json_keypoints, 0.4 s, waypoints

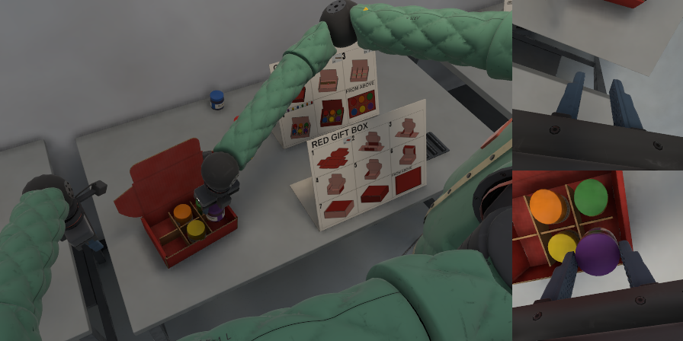R 650 135 135, 20 -7 -98, -31 -95 0, 52. L 774 423 217, -4 -13 -99, -95 31 0, 32. Base. Camera 227 562 1076, 34 -50 -80, -80 -60 4
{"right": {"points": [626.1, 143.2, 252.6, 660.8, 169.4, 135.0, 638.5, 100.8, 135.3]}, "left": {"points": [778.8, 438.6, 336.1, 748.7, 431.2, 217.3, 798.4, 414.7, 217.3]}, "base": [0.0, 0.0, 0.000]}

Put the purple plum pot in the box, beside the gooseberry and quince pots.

{"right": {"points": [625.8, 141.6, 238.6, 659.3, 163.9, 121.3, 640.2, 104.7, 121.1]}, "left": {"points": [778.9, 438.8, 336.1, 748.7, 431.2, 217.2, 798.5, 414.8, 217.2]}}
